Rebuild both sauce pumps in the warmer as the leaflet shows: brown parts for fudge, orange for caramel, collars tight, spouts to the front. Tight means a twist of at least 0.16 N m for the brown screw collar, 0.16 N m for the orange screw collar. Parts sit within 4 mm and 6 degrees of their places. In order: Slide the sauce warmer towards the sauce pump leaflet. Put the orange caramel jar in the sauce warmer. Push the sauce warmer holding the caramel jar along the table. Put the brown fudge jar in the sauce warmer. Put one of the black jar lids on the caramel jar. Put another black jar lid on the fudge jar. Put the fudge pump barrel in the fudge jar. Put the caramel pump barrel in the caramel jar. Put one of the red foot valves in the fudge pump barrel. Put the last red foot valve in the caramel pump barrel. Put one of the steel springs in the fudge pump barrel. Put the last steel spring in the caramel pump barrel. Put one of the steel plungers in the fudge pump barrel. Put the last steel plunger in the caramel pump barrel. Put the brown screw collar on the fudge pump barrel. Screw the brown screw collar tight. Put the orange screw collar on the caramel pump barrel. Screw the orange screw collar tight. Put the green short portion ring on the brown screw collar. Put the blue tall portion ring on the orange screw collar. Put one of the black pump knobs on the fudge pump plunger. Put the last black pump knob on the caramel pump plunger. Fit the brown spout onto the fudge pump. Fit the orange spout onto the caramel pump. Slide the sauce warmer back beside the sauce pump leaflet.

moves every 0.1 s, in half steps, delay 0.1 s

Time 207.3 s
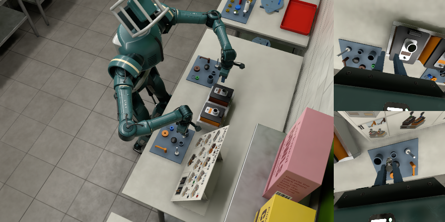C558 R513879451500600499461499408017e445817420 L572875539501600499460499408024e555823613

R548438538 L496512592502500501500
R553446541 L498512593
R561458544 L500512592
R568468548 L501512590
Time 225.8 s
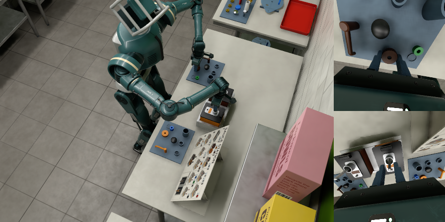C558 R556867483500600500460500408024e491814445 L536910586500600499460500408039e530827657

R462452490 L505418487
R437478484 L509418478
R422498481 L513420471
R419508479 L515420467
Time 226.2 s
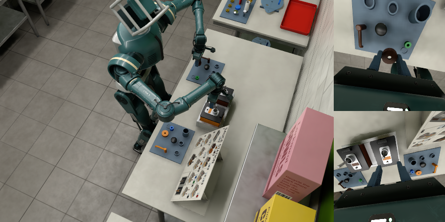C558 R546859480500600500460500408051e482811437 L538892583501600499460500408039e532823656

R421516478501498503500 L518422464
R424524477 L521424463e535482466
R429534477 L523426460
R432540479 L524430456
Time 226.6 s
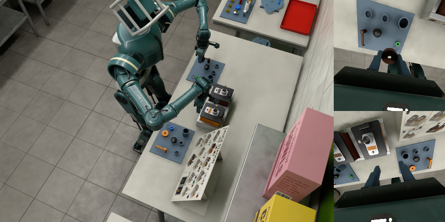C558 R529863475500600500461500408052e468815428 L542875575501600499460500408039e540819649

R433546482 L531444444
R435552483 L539460432
R438554482 L541478424
R438552484 L542488422
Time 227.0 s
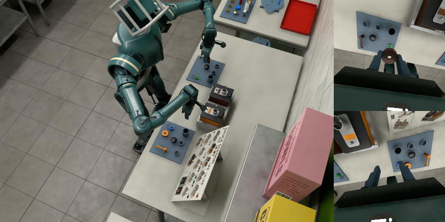C558 R514873471500600500461500408052e455819423 L549863562500600500460500408039e549818634

R436552485 L542488422
R437552484 L541488424
R438552482 L539488423
R438550482e437498495 L539488423
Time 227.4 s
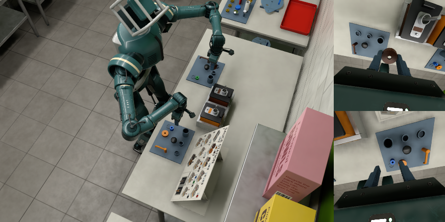C558 R500885468499600500461500408052e441821421 L558861545500600500460500408039e555818616

R436552481 L542492422
R439554483 L542500422
R453562487 L540510426
R468566493 L539516432
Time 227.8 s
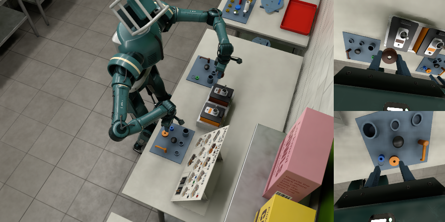C558 R487897464499600500461500408052e429821420 L567860527500600500460500408039e556816598

R482552495 L530516450
R492534498 L518510469
R497516501 L509504487
hold
